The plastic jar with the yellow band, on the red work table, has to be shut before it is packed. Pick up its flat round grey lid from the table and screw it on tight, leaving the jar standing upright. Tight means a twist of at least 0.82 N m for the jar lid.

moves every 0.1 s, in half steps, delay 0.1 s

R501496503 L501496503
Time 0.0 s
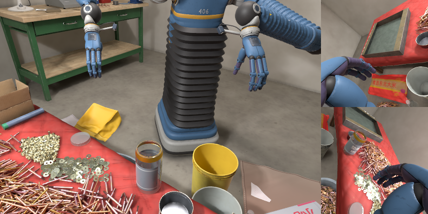C532 R433595485500600500517500402116t515473639i523611642m506611642r489611637e386454583 L579584445500600500482500598116t515527639i523389642m506389642r490388637e685564517

Re492512497
Re485524508
Re478532514
Re478536514
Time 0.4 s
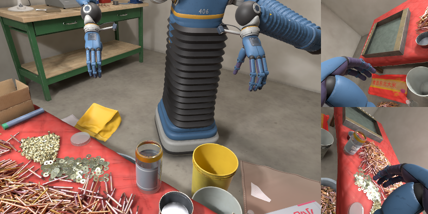C532 R433595485500600500517500402116t515473639i523611642m506611642r489611637e384458586 L579584445500600500482500598116t515527639i523389642m506389642r490388637e685564517

Re478538516
Re477542518
Re477542518
Re477546518
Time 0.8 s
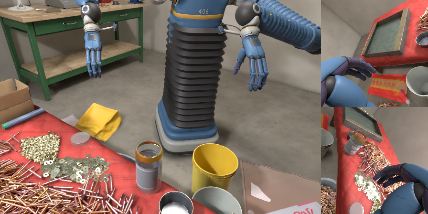C532 R433595485500600500517500402116t515473639i523611642m506611642r489612637e379465591 L579584445500600500482500598116t515527639i523389642m506389642r490388637e685564517

Re477548520
Re477550518
Re479550518
Re480552516
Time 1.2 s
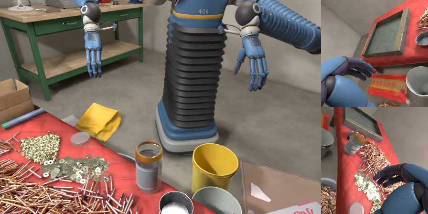C532 R433595485500600500517500402116t515473639i523611642m506611642r489612637e375474596 L579584445500600500482500598116t515527639i523389642m506389642r490388637e685564517

Re480552516
Re482550515
Re485552512
Re485550514
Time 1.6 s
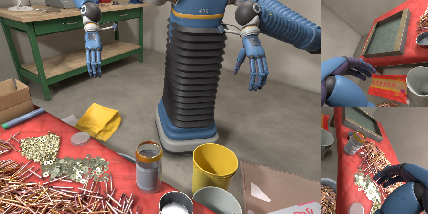C532 R433595485500600500517500402116t515473639i523611642m506611642r489612637e372481600 L579584445500600500482500598116t515527639i523389642m506389642r490388637e685563517

hold
hold
hold
hold
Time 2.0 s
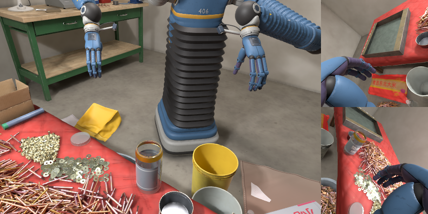C532 R433595485500600500517500402116t515473639i523611642m506611642r489612637e370487602 L579584445500600500482500598116t515527639i523389642m506389642r490388637e685563517

hold
R494508494500494500500t500501501i500499500m500499500r500499500 L490510499496498505500
R484520484500486500500t500504502i500495500m500495500r500495500e498516476 L479526495494496513500
R476540471500478500500 L462550487491496520500
R468552462498470499500t500503501i500495500m500495500r500495500 L451564482487494527500
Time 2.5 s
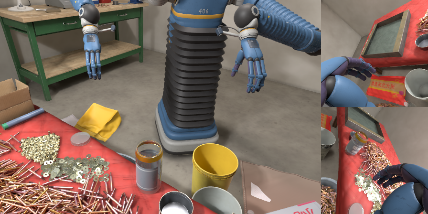C532 R431598483500600500524500403116t515475640i523607642m506608642r489608637e370489598 L576588444494600497481502598116t515527639i523389642m506389642r490388637e683570519

R465558459498466499500t500505501i500495500m500495500r500495500 L444570479484492530500e475576525
R467558461499464502500t500506502i500497500m500499500 L441570480483490532500e472576527
R468558464499464502500t500519504i500490501m500495500 L441568480482490534500e469578530
R470560465500464500500t500502501i500499500m500499500 L442570478484490535500e464582532
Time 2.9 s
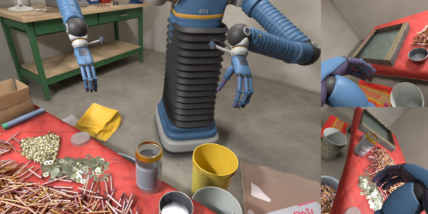C532 R424612474500600501548501412106t515482642i523602642m506603642r490603637e369496588 L562603438474595486474507596116t515527639i523389642m506389642r490388637e678586524

R471558467500464500500t500509501i500494500m500496500 L443564475482490534500e459580533
R474558470497462501500t500491497i500504499m500501500 L441562476482492534500e455578533
R478556472497462501500 L441560474482492534500e450576536
R482556473500464500500m500501500 L442556472482490534500e443574538
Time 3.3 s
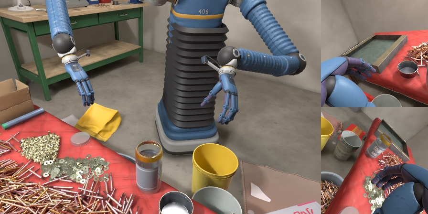C532 R417625467500600500569500428098t515487642i523599642m506601642r490603637e368511581 L548617432453584473466511593116t515527639i523389642m506389642r490388637e669601531

R482556477500464500500 L442552472482490534500e437574538
R482558479499464502500t500499500 L442550470482490534500e430574538
R483556482499464502500 L443548468482490534500e422572539
R487554483500464500500 L443544468482490534500e413568540
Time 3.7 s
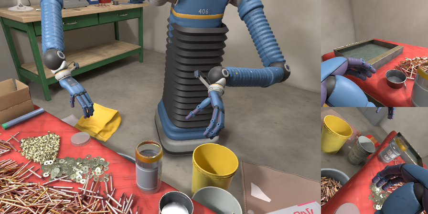C532 R413638461500600500586500449105t515481641i523601642m506601642r490603637e369524572 L535628424437567461457512589116t515527639i523389642m506389642r490388637e656616539

R489554488500464500500 L443542468483490532500e404564542
R491554490499464502500 L442540466483490532500e394562545
R492554491499464502500 L442536466482490534500e381558547
R494552492500464500500 L444534465482490534500e372552548
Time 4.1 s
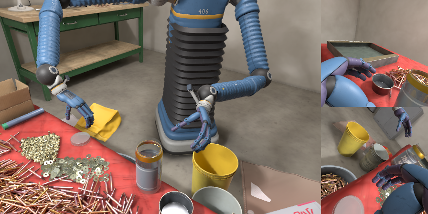C532 R411649459500600500596500470105t515481641i523601642m506601642r490603637e371533565 L524635417428549451450512586116t515527639i523389642m506389642r490388637e642625545

R497546497500468500500 L448530466486490529500e379534535
R498538499499474502500 L453522471488492523500e406512511
R500526500499480502500 L463512477e444490485
R500516500499486502500 L476506484e474480470
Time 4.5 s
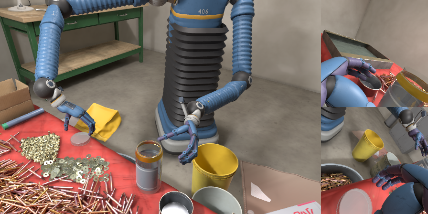C532 R410661457500600500600500496105t515481641i523601642m506601642r490602637e375544557 L511641409423527443443509581116t515527639i523389642m506389642r490388637e618631550

L489498490499498502500e489484477
hold
hold
hold
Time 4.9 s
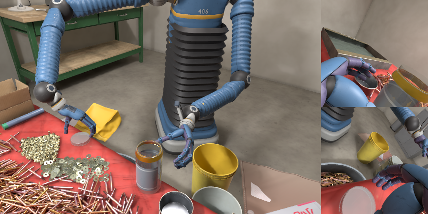C532 R410663457500600500600500500105t515481641i523601642m506601642r490602637e375545557 L508642407423526442442509581116t515527639i523389642m506389642r490388637e618630548

R502496501
hold
L502494501
R501492503 L501490503
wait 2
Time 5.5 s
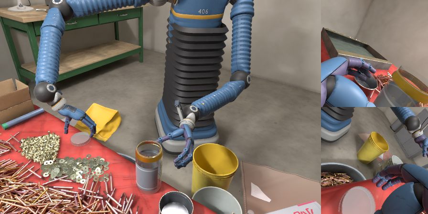C532 R410663457500600500600500500105t515481641i523601642m506601642r490602637e375545557 L509642407423526442442509581116t515527639i523389642m506389642r490388637e618630547

L502496501
R502496501
L500498500
R500500500 L496502499e494490487
R500506500 L490504492e491482476
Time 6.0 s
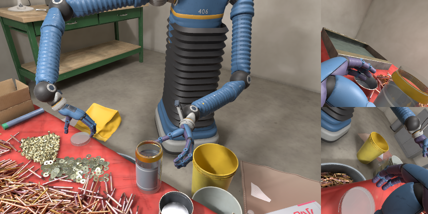C532 R410663457500600500600500500105t515481641i523601642m506601642r490602637e375545556 L508642407423526442442508581116t515527639i523389642m506389642r490388637e618629547

R501514503 L479506482e483472463
R501520503 L466510476e470466456
R502522501 L461510472e461460451
R502522501500500500500 L460510474e461458451
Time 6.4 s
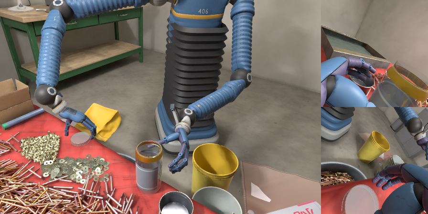C532 R410667457500600500600500500105t515481641i523601642m506601642r490602637e376547556 L503644402423525442442509581116t515527639i523389642m506389642r490388637e616625541

R501518503 L468506477e465458454
R501514503 L475504481e469462460
R500506500 L484500486e477468469
R501504503 L490500492e482480479
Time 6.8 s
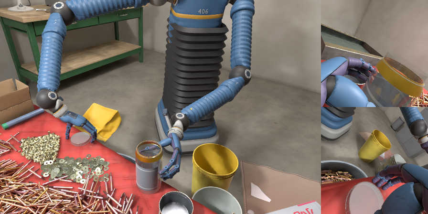C532 R410671457500600500600500500105t515481641i523601642m506601642r490602637e377549554 L496647397423525442442509581116t515527639i523389642m506389642r490388637e610617532

R501502503 Le487488489
hold
hold
hold
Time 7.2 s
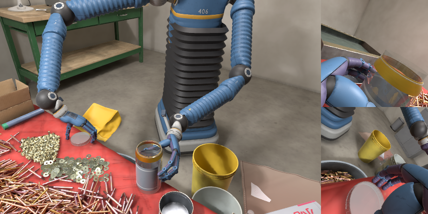C532 R410671457501600500600499500105t515481641i523601642m506601641r490602637e377550554 L495647396423526442442509581116t515527639i523389642m506389642r490388637e609614530

R501496503m500500501
R501492503
R502492501m500500501
L501494503
hold
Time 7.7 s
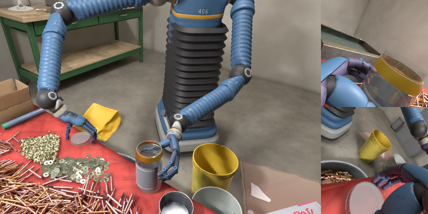C532 R410671457500600500600500500105t515481641i523601642m506601642r490602637e377549554 L495647396423526442442509581116t515527639i523389642m506389642r490388637e609614530

R499494502
Rt500502500i500497500m500499499r500498500
Rt500505500i500494500m500496499r500495500
Rt500505500i500494500m500495500r500495500
Rt500504502i500494500m500495500r500495500
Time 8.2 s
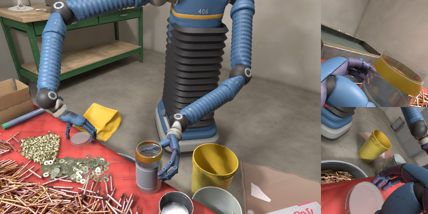C532 R410671457500600500600500500098t515485641i523597642m506599642r490599637e377549554 L495647397423526442442509581116t515527639i523389642m506389642r490388637e609614530

Rt500504501i500494500m500495500r500495500
Rt500503500i500494500m500495500r500495500
Rt500505498i500494500m500495500r500495500
Rt500501499i500494500m500495500r500495500
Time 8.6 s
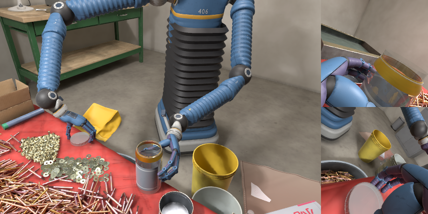C532 R410671457500600500600500500085t515490642i523589642m506591642r490592637e377549554 L495647397423526442442509581116t515527639i523389642m506389642r490388637e609614530

Rt499498502i500500501m500495500r500495500
Rt500498498i500501500m500495500r500495500
Rt500503501i500499500m501500500r500494500
Rt500508503i500496500
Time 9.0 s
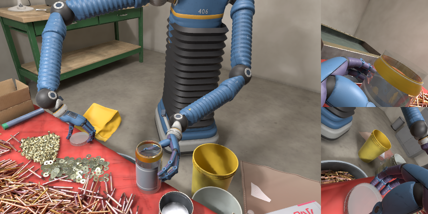C532 R410671457500600500600500500089t515484642i523588642m506588642r490586637e377549554 L495647397423526442442509581116t515527639i523389642m506389642r490388637e609614530

R502494501t500509504 Lt500499501i500502500m500502500r500502500
R504478501t500507502m499498500 Lt500496502i500505500m500505500r500505500
R507458498500498500500 Li500505500m500505500r500505500
R513430492500488500500 Li500505500m500505500r500505500
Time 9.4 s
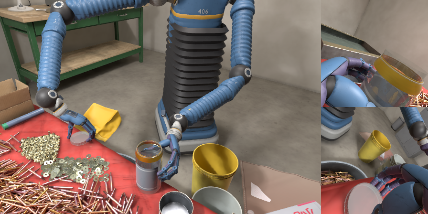C532 R411667457500600500600500500086t515487643i523588642m506589642r490583637e376547555 L495647397423526442442509581115t515524640i523394642m506393642r490393637e609614530

R522410486501478498500 Lt500495501i500505500m500505500r500505500
R534402475501468498500 Lt500494501i500505500m500505500r500505500
R544408470502464501500 Lt500494500i500505500m500505500r500505500
R555414461502462501500e523512451 Lt500495500i500505500m500505500r500505500
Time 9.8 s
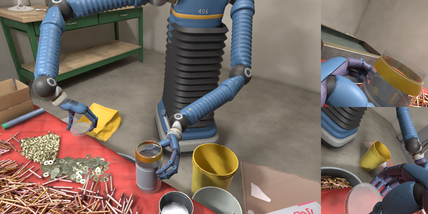C532 R417648452500600500598500521086t515487643i523588642m506589642r490583637e377545553 L495647397423526442442509581102t516517641i523400642m506400642r490399637e609614530

R561418455500460500500 Lt499495500i500505500m500505500r500505500
R567422451500462500500 Lt499496502i500505500m500505500r500505500
R574432449502464501500 Lt500495500i500505500m500505500r500505500
R579438446502464501500 Lt500497499i500505500m500505500r500505500
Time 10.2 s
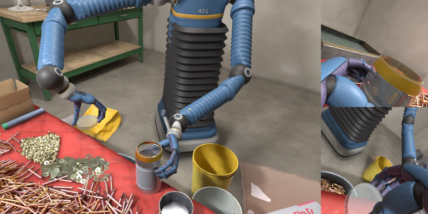C532 R431633442500600500588500548086t515487643i523588642m506589642r490583637e383548541 L495647397423526442442509581090t515511642i523406642m506406642r490406637e609614530

R582444445500464500500 Lt500499501i500500501m500505500r500505500
R580448443500464500500e561522411 Lt500501502i500499500m500505500r500505500
R584452439500464500500 Lt500496501i500502500m500499500
R586458438500464500500 Lt500493500i500503500m500499500
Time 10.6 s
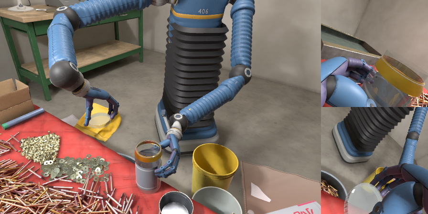C532 R446624431501600500574499567086t515487643i523588642m506589642r490583637e391551528 L495647397423526442442509581092t515515643i523406642m506409642r490411637e609614530

R588464439499464502500 Lt500492500i500504500r500501500
R588468439499464502500 Lr500501500
R587472441500462500500e596504408 Lr500501500
R585478440500462500500e598486410
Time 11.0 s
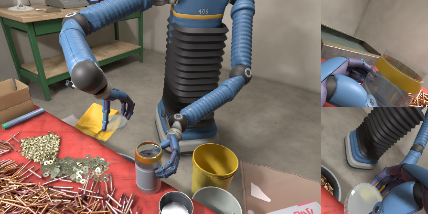C532 R464617418501600501554499584086t515487643i523588642m506589642r490583637e408555510 L495647396423526442442509581091t515512644i523405642m506407642r490409637e609614530

R585484442499462502500e599464413 Li500504500m500502500r500501500
R579490446499462502500e599456417 Lt501498500
R572492450499462502500e599456426 Lt501495500
R565502456498462499500e597472436 Li499504500
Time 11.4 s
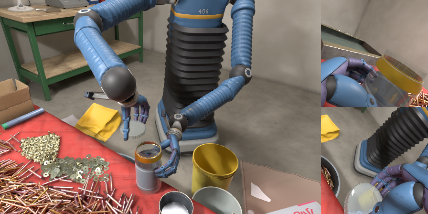C532 R481615405500600502528498596086t515487643i523588642m506589642r490583637e427548492 L495647396423526442442509581097t515518640i523404642m506406643r490409638e609614530

R558506460498462499500e596476446 Lr500500499
R546510469497464501500e584484458
R535512476499468502500e573498470 Lt500498499i500505500r500501500
R523514487499478502500 Lt500498500r500501501
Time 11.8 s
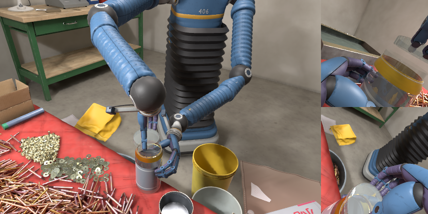C532 R493618397500600502498498600086t515487643i523588642m506589642r490583637e448541480 L495647397423526442442509581090t515513643i523407642m506408642r490409637e609614530

R515506494498486499500 Li500503501
R504502499498492499500 Li500503500
hold
R501496503499500502500 Li500506500r500501500
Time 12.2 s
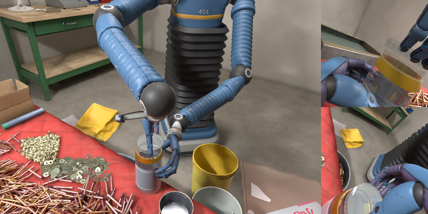C532 R495620396500600501491499600086t515487643i523588642m506589642r490583637e451542479 L495647396423526442442509581096t515515641i523403642m506405643r490408638e609614530

hold
Li500504500
hold
Lt501495501
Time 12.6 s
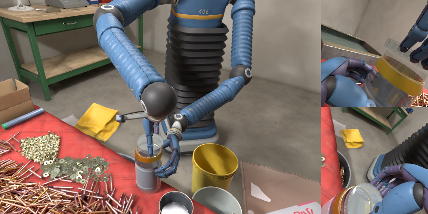C532 R495620396500600501491499600086t515487643i523588642m506589642r490583637e451542479 L495647396423526442442509581092t514514643i523407642m506408642r490409638e609614530

R501494504 L499494504t501493502
hold
hold
R501496503
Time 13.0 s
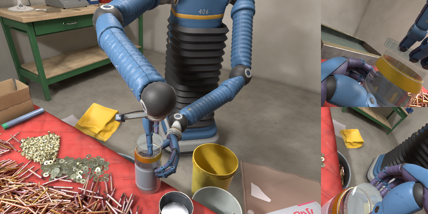C532 R495620396500600501491499600086t515487643i523588642m506589642r490583637e450542479 L495647397423526442442509581094t515514642i523404642m506406643r490408638e609614530

Rt501505502i499496500m501498500
R499496502
R498498499
R496498499
R494500498
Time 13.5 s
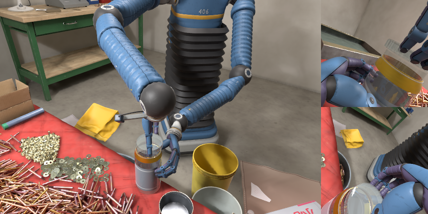C532 R494620395500600501491499600086t515488644i523587643m506589642r490583637e451542479 L495647397423526442442509581094t515514642i523404642m506406643r490408638e609614530

R496500499
R499504502
R501506503
R501506503
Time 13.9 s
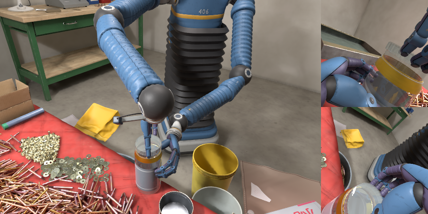C532 R493621395500600501491499600086t515487644i523587642m506589642r490583637e451542479 L495647397423526442442509581094t514514642i523405642m506406643r490408638e609614530

R501494503
hold
hold
hold
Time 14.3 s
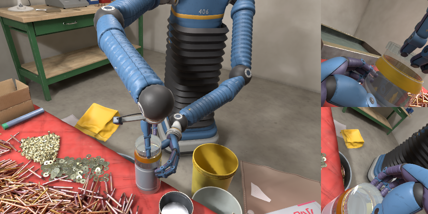C532 R493621395500600501491499600086t515487644i523587643m506589642r490583637e451543479 L495647397423526442442509581094t515514642i523405642m506406643r490408638e609614530

hold
hold
L501496503
R500494506
hold
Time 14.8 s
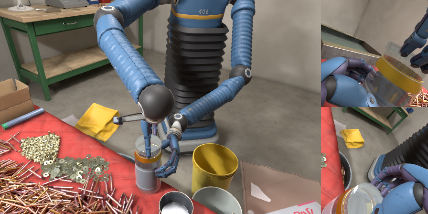C532 R493621395500600501491499600086t515487644i523587643m506589642r490583637e451543479 L495647397423526442442509581094t515514642i523404642m506406643r490408638e609614530

R501496504
R501500503
R501504503
R501504503
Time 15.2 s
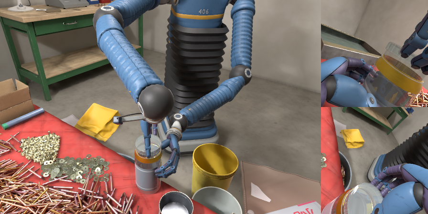C532 R493622395500600501491499600086t515487644i523587643m506589642r490583637e450543479 L495647397423526442442509581094t515514642i523404642m506406643r490408638e609615530

R501502503
R501500503
R501500503t499505501i501497500m499498500
R501500503
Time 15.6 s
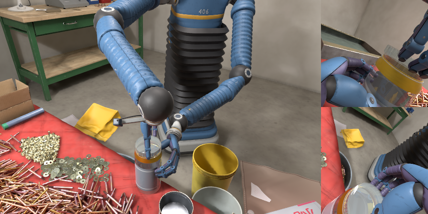C532 R493623395500600501491499600086t515487644i523587643m506589642r490583637e451544479 L495647397423526442442509581094t515514642i523404642m506406643r490408638e609615530

R501500503
R501500503
R501494503
R501494503
hold
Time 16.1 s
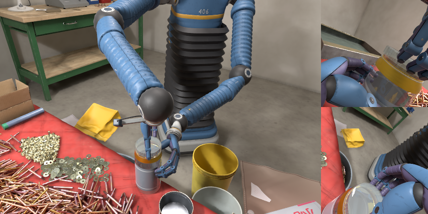C532 R493623395500600501491499600087t514486643i524587643m506589642r490583637e451544479 L495647397423526442442509581094t515514642i523404642m506406643r490408638e609615530

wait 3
Rt501511503i499494499m500497499r500499500 Lt499489502i499509500m500505499r500501500
Rt501523505i499488499m500494499r500497500e518488491 Lt499478504i499515500m500508499r500503500
Rt502535505i498482497m500490498r500496499e518472489 Lt500466503i499522499m500512498r500504500
Rt501537504i498481497e522468486 Lt501464504i499523499r500505500
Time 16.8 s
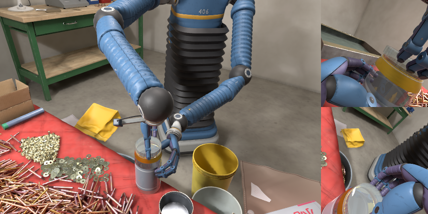C532 R493623395500600500491500600084t515488644i523586642m505588642r490582637e451540479 L495647397423526442442509581094t515514642i523404642m506406642r489408638e609615530

Rm500490498e523470489 Lt501466504m500514498
Rr500497500e525472489 Li499526498m500515498
Ri499481497r500496500e530476487 Lt500471500r500507499
R501500503e534478486
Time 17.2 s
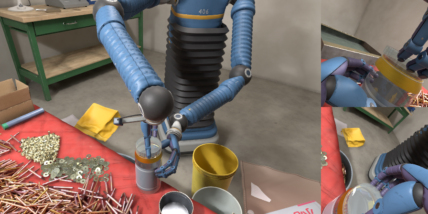C532 R493623395500600500491500600084t514488641i523586642m505588642r489582637e452533478 L495647397423526442442508581086t515508644i523406642m506408642r489410638e609614530

R504500499e536492487 Li499521499m500510499
R505502497504502501500t502536507r500498500 Lt501465505r501505500
R502504501504514501500 Lt501466506r501505500
R503504503504532501500
